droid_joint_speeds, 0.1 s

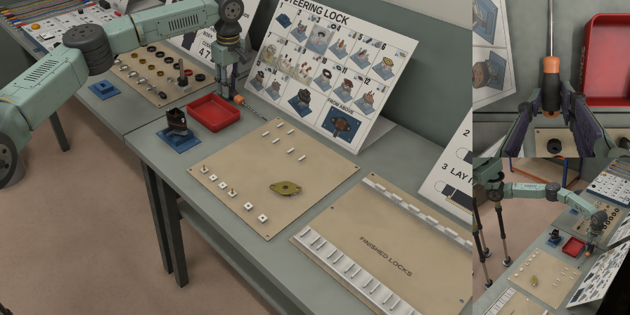R joints -28 94 86 53 90 96 71, 898 12 28, 0 0 -100, -99 12 0, 32. Torso joints 600. Base. Camera 154 -678 682, 55 49 -68, 66 -75 0

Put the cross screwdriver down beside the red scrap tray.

[0.00, 0.00, 0.00, 0.00, 0.00, 0.00, 0.00, 0.79, 0.000, 0.000, 0.000, 0.00]
